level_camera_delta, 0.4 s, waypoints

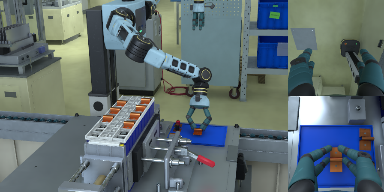R 206 694 1577, -12 89 -44, -97 0 25, 12, tips 18 -17 128, 19 11 127, -19 24 131, -19 -23 131. L 305 397 2350, 0 100 0, -25 0 -97, 112, tips 19 66 131, 19 -66 131, -19 -66 131, -19 66 131. Base. Camera 734, -1 33 94, 100 3 0

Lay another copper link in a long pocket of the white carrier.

R489419485500500500499t500500500i500500501m500488497r500512497 L500500500500500500500 B500500500
